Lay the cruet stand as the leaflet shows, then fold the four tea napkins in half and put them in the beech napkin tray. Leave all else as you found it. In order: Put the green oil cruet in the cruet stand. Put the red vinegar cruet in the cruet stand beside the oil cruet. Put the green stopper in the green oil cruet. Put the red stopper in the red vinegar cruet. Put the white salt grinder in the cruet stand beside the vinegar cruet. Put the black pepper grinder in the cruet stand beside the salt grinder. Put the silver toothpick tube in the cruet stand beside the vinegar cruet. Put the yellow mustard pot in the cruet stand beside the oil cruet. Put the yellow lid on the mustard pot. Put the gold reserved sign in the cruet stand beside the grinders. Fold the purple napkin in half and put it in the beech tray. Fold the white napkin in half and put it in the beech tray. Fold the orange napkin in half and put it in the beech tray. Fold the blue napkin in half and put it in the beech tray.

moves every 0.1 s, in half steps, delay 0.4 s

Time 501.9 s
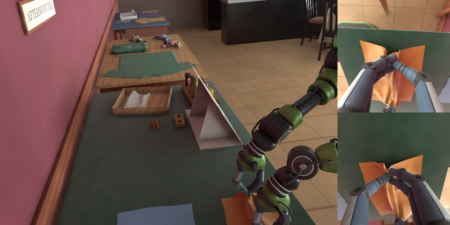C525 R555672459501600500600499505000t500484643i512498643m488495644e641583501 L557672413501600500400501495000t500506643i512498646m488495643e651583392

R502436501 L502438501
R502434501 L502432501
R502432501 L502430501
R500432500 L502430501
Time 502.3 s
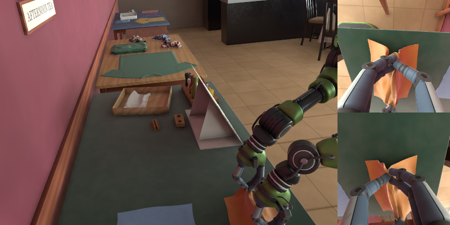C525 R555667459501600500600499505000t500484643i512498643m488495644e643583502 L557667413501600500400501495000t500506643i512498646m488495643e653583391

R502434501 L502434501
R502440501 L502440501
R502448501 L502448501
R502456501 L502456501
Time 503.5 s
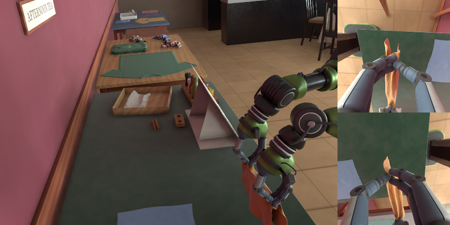C525 R555643459501600500600499505000t500484643i512498643m488495644e647583504 L558642413501600500400501495000t500506643i512498646m488495643e657583390

hold
hold
hold
hold
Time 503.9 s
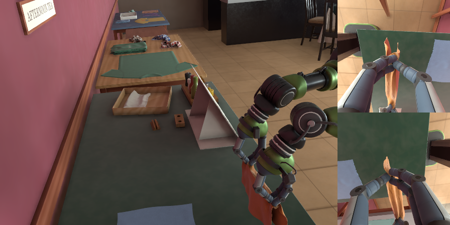C525 R555643459501600500600499505000t500484643i512498643m488495644e647583504 L558642414501600500400501495000t500506643i512498646m488495643e657583390

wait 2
B500496500
B500485500
L502498501 B500471500
B501457500
R500500515 B501448500
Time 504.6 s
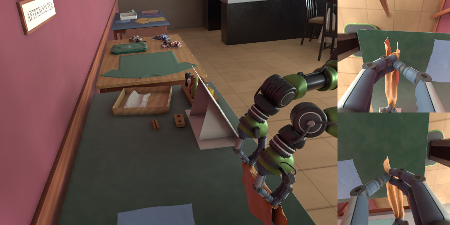C525 R555642459501600500600499505000t500484643i512498643m488495644e646583504 L558642414501600500400501495000t500506643i512498646m488495643e657583390

B501442500
B501442500
B501446500
B501455500
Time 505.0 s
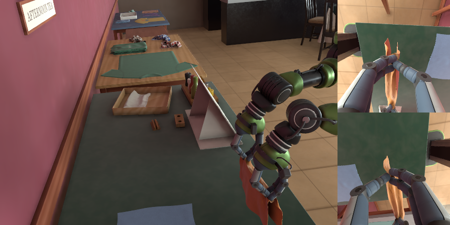C525 R554642468501600501600499505000t500484643i512498643m488495644e645583514 L557642422501600501400501495000t500506643i512498646m488495643e656583400

B500468500
B500483500
B503494500
B510495500
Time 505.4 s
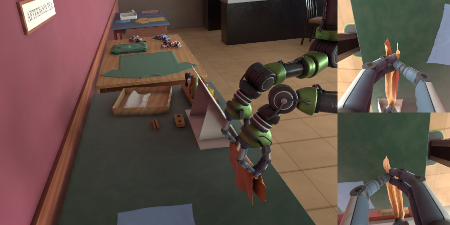C525 R551643496502600499600499505000t500484643i512498643m488495644e642583542 L553642450502600500400502495000t500506643i512498646m488495643e652583428

B521489500
B531482500
L490502512 B541476500
B548471500
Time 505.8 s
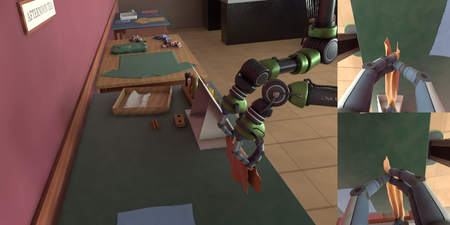C525 R550642502501600500600499505000t500484643i512498643m488495644e639583546 L552642456501600500400501495000t500506643i512498646m488495643e651583432

B554468499
B558466499
B560466500
B560466500
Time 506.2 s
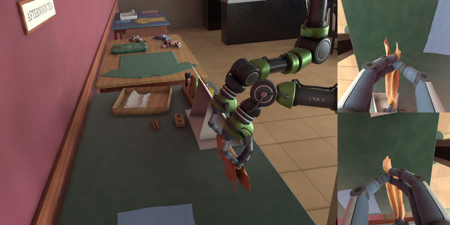C525 R536642507501600500600499505000t500484643i512498643m488495644e623583554 L538642461501600500400501495000t500506643i512498646m488495643e634583440

B557467500
B553469500
B546473500
B539477500
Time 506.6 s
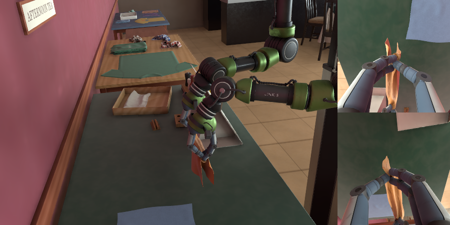C525 R510642519501600500600499505000t500484643i512498643m488495644e598583565 L512642473502600500400501495000t500506643i512498646m488495643e608583451

B530482500
B520488500
hold
B502496500
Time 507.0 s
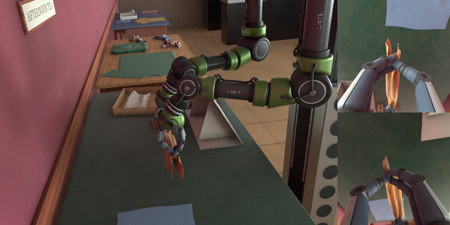C525 R487643529502600500600498505000t500484643i512498643m488495644e578583574 L489642483502600500400502495000t500506643i512498646m488495643e588583460

B500492500
B500484500
R496502505500500500500 B500477499
B501470499
